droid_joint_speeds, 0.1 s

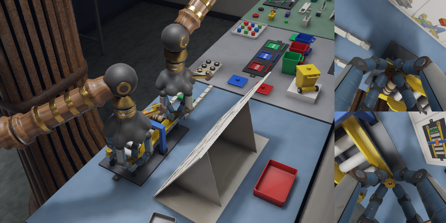R joints 79 30 -114 125 29 -109 124, 438 -144 83, 0 0 -100, 27 -96 0, 23, tips 0 -22 180, 21 0 180, 0 21 180, -21 0 180. L joints 31 88 -134 124 59 -56 -88, 435 112 82, 0 0 -100, 98 -21 0, 23, tips 0 22 180, 22 0 180, 0 -21 180, -21 0 180. Torso joints 482. Base. Camera 917 -655 827, -43 64 -63, 84 54 -3

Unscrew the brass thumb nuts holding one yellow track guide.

[-0.41, 0.49, 0.01, -0.01, 0.41, 0.31, -1.14, 0.97, 0.000, 0.048, -0.024, -0.067, 0.000, -0.037, 0.000, -0.069, -0.037, 0.064, -0.001, -0.036, 0.32, -0.33, 0.24, 0.01, -0.08, -0.40, 1.39, 0.97, 0.000, -0.051, -0.022, -0.084, 0.000, -0.030, 0.001, 0.049, -0.032, 0.060, 0.001, -0.033, 0.004, 0.000, 0.000, 0.00]
